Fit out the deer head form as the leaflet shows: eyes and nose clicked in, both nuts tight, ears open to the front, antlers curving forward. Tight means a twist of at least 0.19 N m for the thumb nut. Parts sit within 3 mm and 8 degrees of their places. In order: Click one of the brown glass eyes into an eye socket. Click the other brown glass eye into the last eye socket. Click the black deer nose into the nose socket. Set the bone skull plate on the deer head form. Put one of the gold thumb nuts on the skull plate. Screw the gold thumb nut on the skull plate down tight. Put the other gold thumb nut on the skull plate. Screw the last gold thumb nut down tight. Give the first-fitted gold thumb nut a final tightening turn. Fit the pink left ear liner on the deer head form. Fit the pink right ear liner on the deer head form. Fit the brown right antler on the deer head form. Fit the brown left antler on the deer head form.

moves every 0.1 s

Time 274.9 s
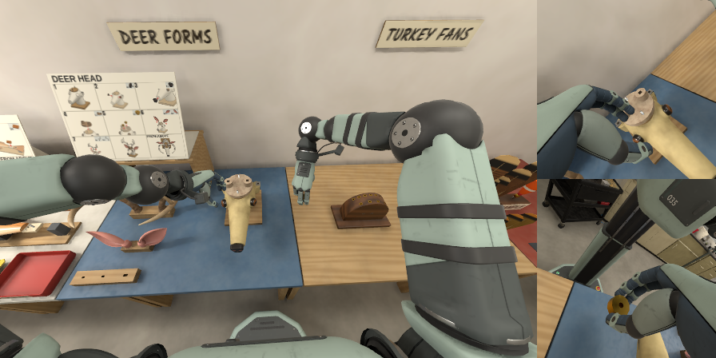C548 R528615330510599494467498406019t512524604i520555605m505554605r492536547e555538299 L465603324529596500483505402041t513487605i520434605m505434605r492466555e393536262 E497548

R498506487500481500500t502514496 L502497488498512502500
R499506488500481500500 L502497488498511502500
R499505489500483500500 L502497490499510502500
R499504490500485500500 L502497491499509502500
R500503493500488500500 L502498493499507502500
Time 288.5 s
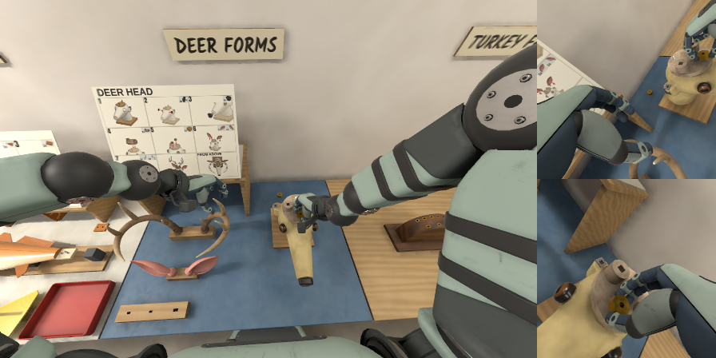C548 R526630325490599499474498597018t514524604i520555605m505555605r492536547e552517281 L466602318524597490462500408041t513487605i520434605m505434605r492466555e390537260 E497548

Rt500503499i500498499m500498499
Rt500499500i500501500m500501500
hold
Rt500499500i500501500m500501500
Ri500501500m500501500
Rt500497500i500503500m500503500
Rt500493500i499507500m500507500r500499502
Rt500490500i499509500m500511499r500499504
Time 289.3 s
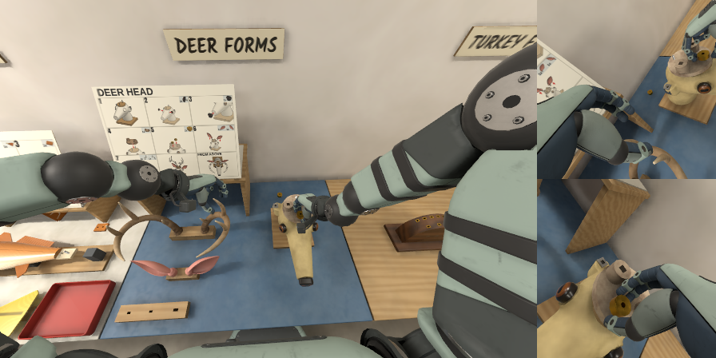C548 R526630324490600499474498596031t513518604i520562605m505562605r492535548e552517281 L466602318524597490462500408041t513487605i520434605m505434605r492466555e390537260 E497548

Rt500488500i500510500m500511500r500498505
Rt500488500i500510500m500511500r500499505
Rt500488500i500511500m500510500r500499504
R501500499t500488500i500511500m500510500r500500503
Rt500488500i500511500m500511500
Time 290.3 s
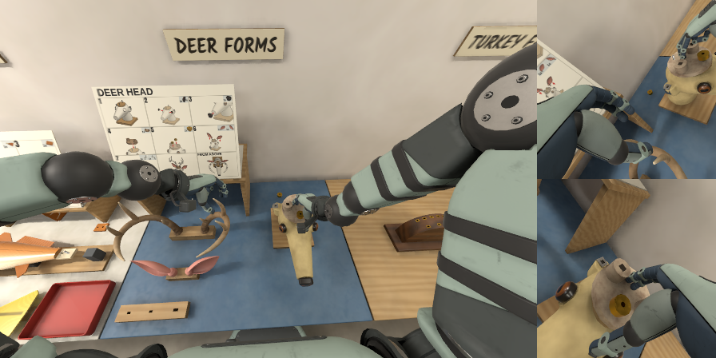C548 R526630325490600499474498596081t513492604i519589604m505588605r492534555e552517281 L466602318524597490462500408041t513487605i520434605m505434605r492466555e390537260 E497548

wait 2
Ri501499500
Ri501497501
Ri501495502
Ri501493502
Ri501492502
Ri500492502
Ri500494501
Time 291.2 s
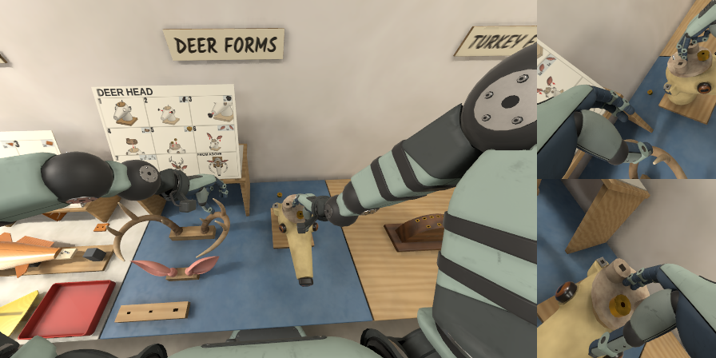C548 R526630325490600499474498596080t513492604i520580606m505588605r492534555e552517281 L466602318524597490462500408041t513487605i520434605m505434605r492466555e390537260 E497548

Ri500496501
Ri500505499
Ri500508499
Ri500507499
Ri501507498
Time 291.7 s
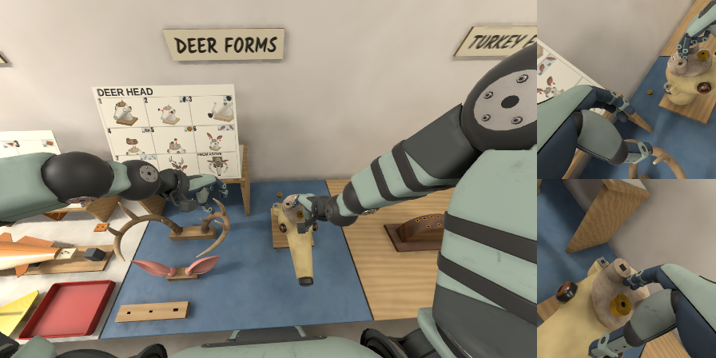C548 R526630325490600499474498596081t513491603i519583606m505588605r492534555e552517281 L466602318524597490462500408041t513487605i520434605m505434605r492466555e390537260 E497548

Ri501506498
Ri501506498
hold
Ri501503499
hold
Ri501501499
hold
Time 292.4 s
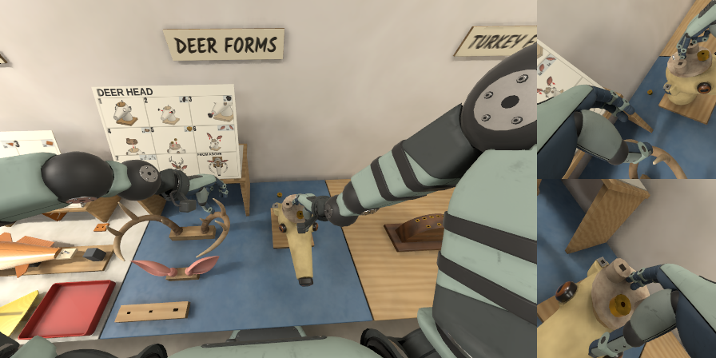C548 R526630325490600499474498596081t513492604i520589604m505588605r492534555e552517281 L466602318524597490462500408041t513487605i520434605m505434605r492466555e390537260 E497548

Ri501500499
Ri501497501
Ri501495502
Ri501493503
Ri501492502
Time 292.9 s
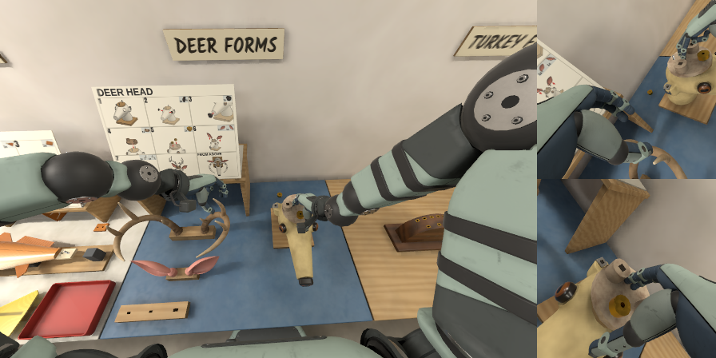C548 R526630325490600499474498596081t513492604i520585605m505588605r492534555e552517281 L466602318524597490462500408041t513487605i520434605m505434605r492466555e390537260 E497548

hold
Ri501496501
Ri500498500
hold
Ri500498500
R500499499i500505500
R501494499500498498500i500508499
R500489498501496495500i500509498
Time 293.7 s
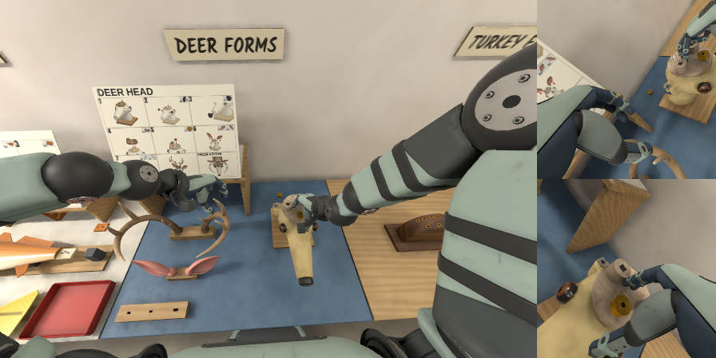C548 R526630324491600499473499596081t513491603i519582606m505588605r492534555e552517280 L466602318524597490462500408041t513487605i520434605m505434605r492466555e390537260 E497548

R499487495501495493500i501507498
R497488491501494493500i501506498
R496490487501489496500i502505498
R497493484500482499500i500501500
R499497488500471500500i500499500
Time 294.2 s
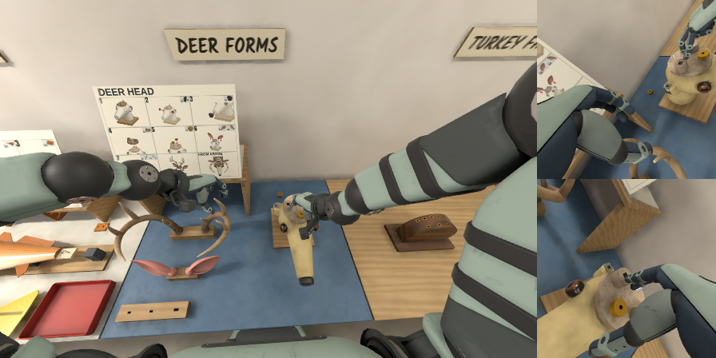C548 R525624320500600500456500590081t513491604i520588605m505588605r492534555e553513274 L466602318524597490462500408041t513487605i520434605m505434605r492466555e391537260 E497548

R502500496500460500500
R503501500500453500500
R501500500500449500500
R499499499500447500500
R499499498500446500500
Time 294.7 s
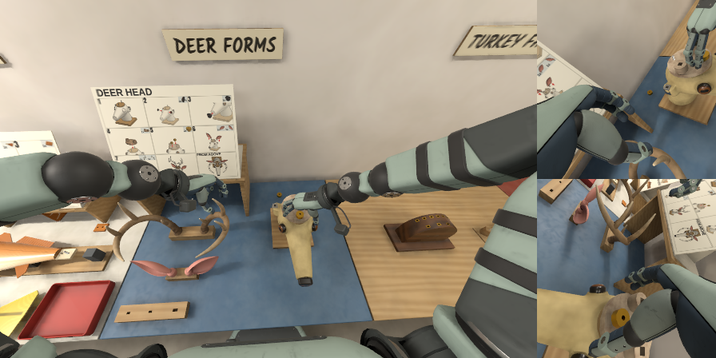C548 R524625319500600500404500528081t513492604i520588604m505588605r492534555e571520280 L465602318524597490462500408041t513487605i520434605m505434605r492466555e390537260 E497548

R499499498500446500500
R500499499500446500500
R501499499499447500500
R501500498499447500500
R501500498500447500500
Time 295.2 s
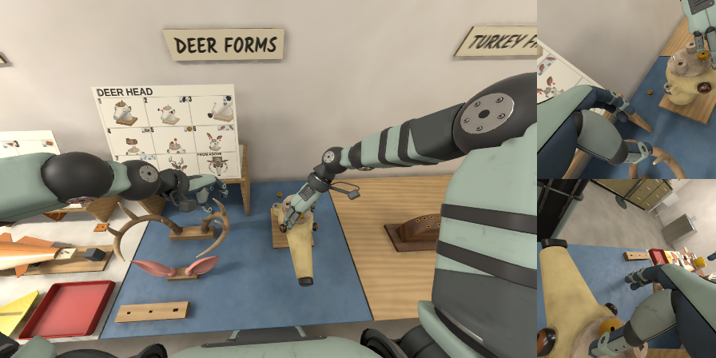C548 R525624319500600500422500438081t513492604i520588604m505588605r492534555e562527291 L466602318524597490462500408041t513487605i520434605m505434605r492466555e390537260 E497548

R500500498500447500500
R500503498500458500500
R500507498500473500500
R501509498500486500500
R502510498500493500500
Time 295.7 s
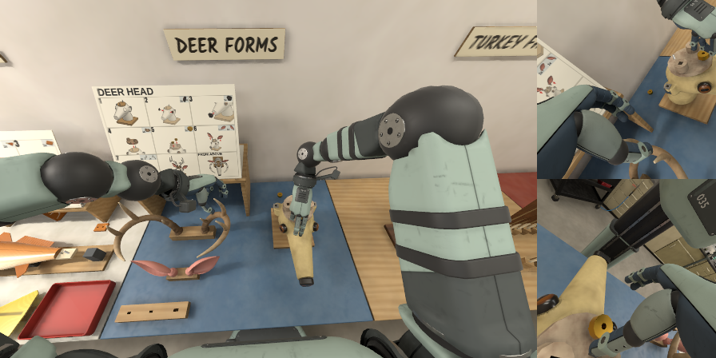C548 R525626319500600500474500403081t513492604i520588604m505588605r492534555e546532295 L466602318524597490462500408041t513487605i520434605m505434605r492466555e391537260 E497548

R502509499500497500500
R501507499
R501504499
R501501499
hold
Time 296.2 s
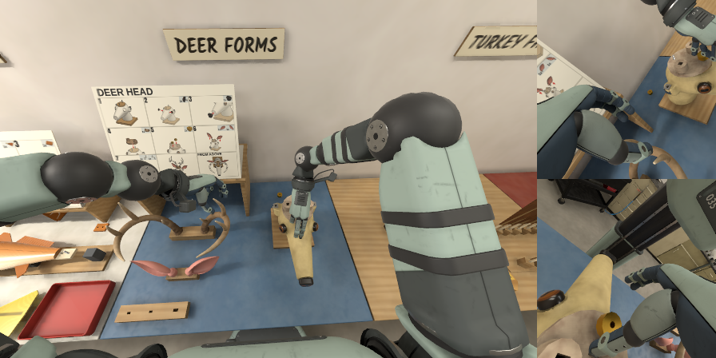C548 R525630319500600500478500402081t513492604i520588604m505588605r492534555e543534296 L466602318524597490462500408041t513487605i520434605m505434605r492466555e390537260 E497548

hold
R505499495
R508498492
R508498490
R506499489
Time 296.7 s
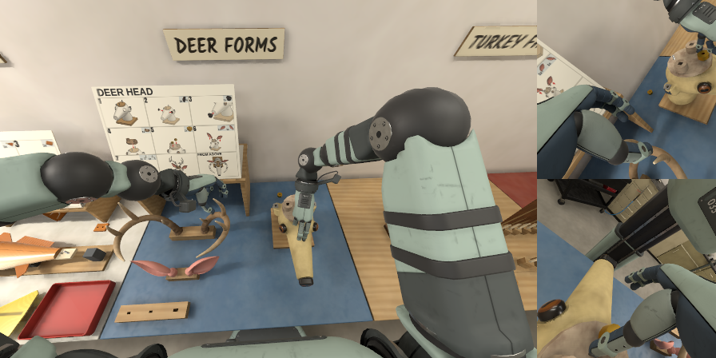C548 R527629316500600500478500402081t513491604i520588604m505588605r492534555e543532295 L466602318524597490462500408041t513487605i520434605m505434605r492466555e390537260 E497548

R503500488
R501500488
R499500489
R498499489
R496499490t497502500
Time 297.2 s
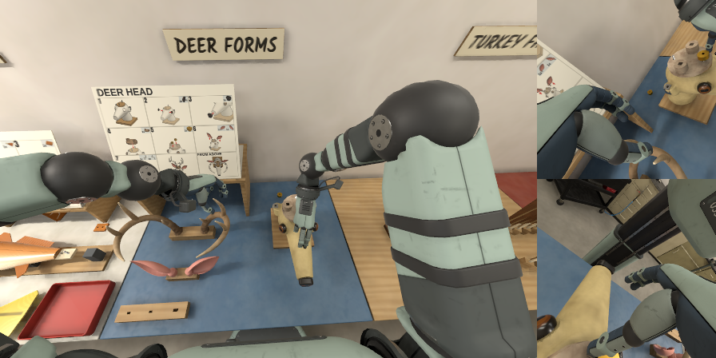C548 R527630311500600500478500402081t515491603i520588604m505588605r492534555e541530292 L466602318524597490462500408041t513487605i520434605m505434605r492466555e390537260 E497548

R494500491
R492500494
R490499496t495502500
R489499498t493502500
R489500501
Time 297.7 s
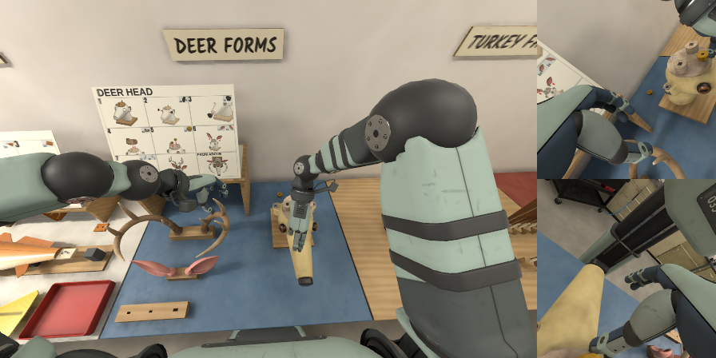C548 R522629309500600500478500403081t513494604i520588604m505588605r492534555e539529292 L466602318524597490462500408041t513487605i520434605m505434605r492466555e390537260 E497548

R491500504t495500499
R493500506t497501499
R496500506t500499500
R498500507t503498501
R500500508t503497501
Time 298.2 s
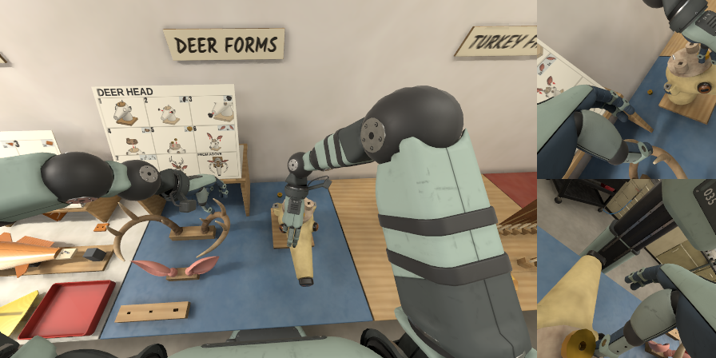C548 R519630313500600500478500402081t511492604i520588604m505588605r492534555e540531294 L466602318524597490462500408041t513487605i520434605m505434605r492466555e390537260 E497548

R502500508
R504500507
R506500507t502499500
R509499506
R510499505t503499500
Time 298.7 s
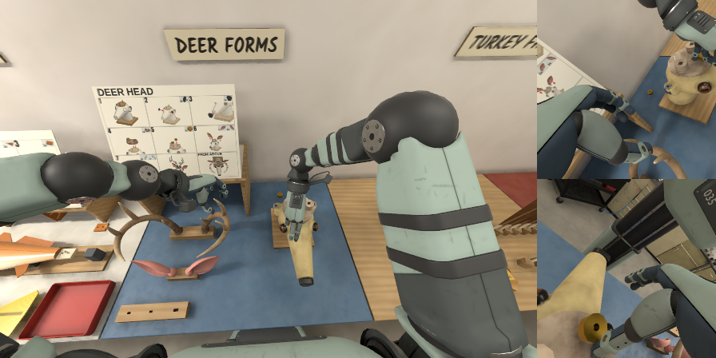C548 R522630317500600500478500402081t511491604i520588604m505588605r492534555e542533295 L466602318524597490462500408041t513487605i520434605m505434605r492466555e391537260 E497548

R511500502
R511500499t504500500
R511500497
R509500495
R508499492t502502501
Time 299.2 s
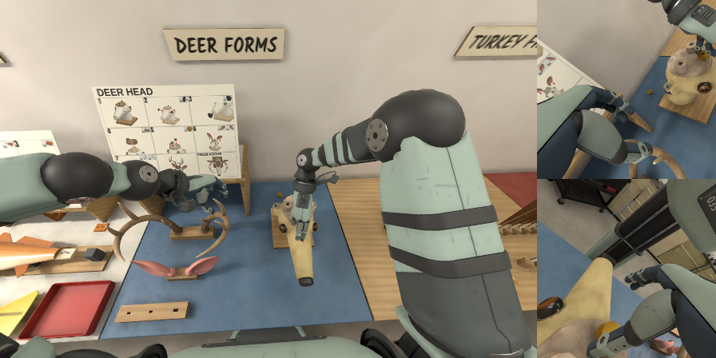C548 R526630316500600500478500402081t514490603i520588604m505588605r492534555e542533295 L466602318524597490462500408041t513487605i520434605m505434605r492466555e390537259 E497548

R507499491t501502501
R505500490
R503500490t499502500
Rt498501500
Rt497500500
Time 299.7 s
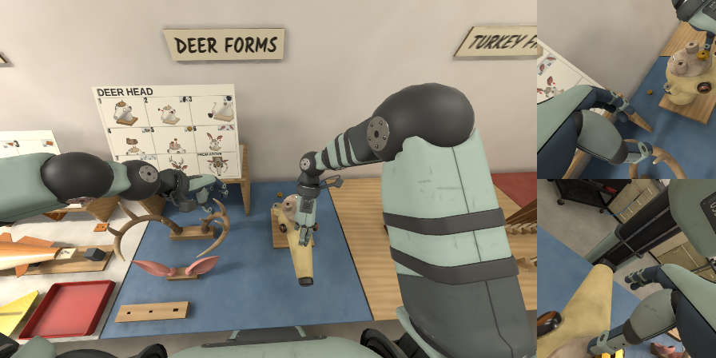C548 R528630313500600500478500402081t515492604i520588604m505588605r492534555e541531294 L466602318524597490462500408041t513487605i520434605m505434605r492466555e390537260 E497548

R501500499
hold
hold
Rt498500499
hold
R500500499t497499499
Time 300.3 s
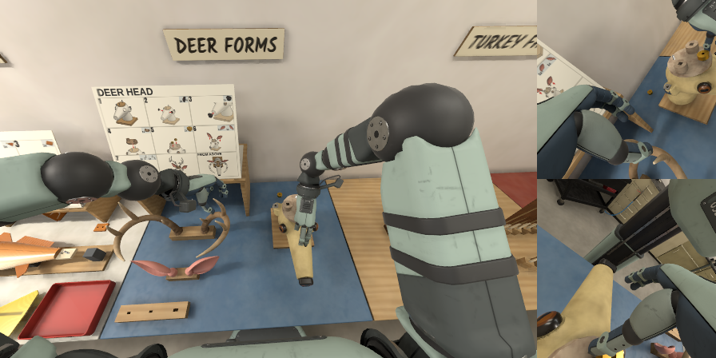C548 R528630313500600500478500402081t514492603i520588604m505588605r492534555e541531293 L466602318524597490462500408041t513487605i520434605m505434605r492466555e390537260 E497548

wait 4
Rt497500499
hold
Rt497501499
Rt495502500
R500499499t495502500
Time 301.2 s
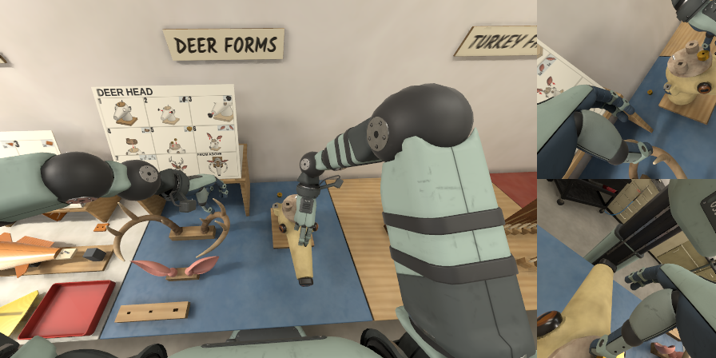C548 R528630313500600500478500403081t513493603i520588604m505588605r492534555e541531294 L466602318524597490462500408041t513487605i520434605m505434605r492466555e390537260 E497548

Rt496503500
Rt497504500
hold
hold
hold
hold
hold
hold
hold
hold
hold
hold
hold
hold
hold
hold
hold
hold
hold
hold
hold
hold
hold
hold
hold
hold
hold
hold
hold
hold
hold
hold
hold
hold
hold
hold
hold
hold
hold
hold
hold
hold
Rt496501500
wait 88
Rt497502500
hold
hold
hold
hold
hold
hold
hold
hold
hold
hold
hold
hold
hold
hold
hold
Rt496501500
hold
hold
hold
hold
hold
hold
hold
hold
hold
hold
R499499497
R499499496
R499500496
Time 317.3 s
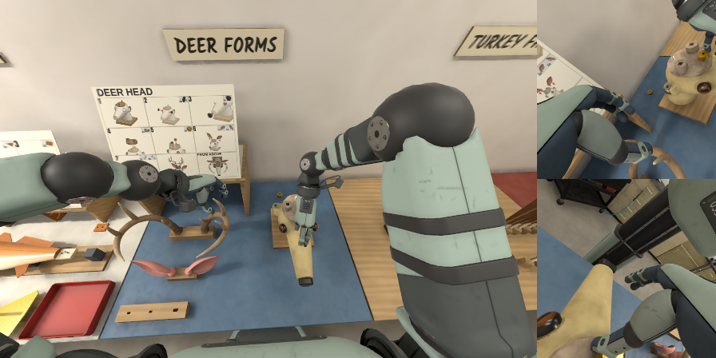C548 R527630313500600500477500403081t513495603i520588604m505588605r492534555e541530293 L466602318524597490462500408041t513487605i520434605m505434605r492466555e390537260 E497548

R499500496
hold
hold
hold
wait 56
R497500496
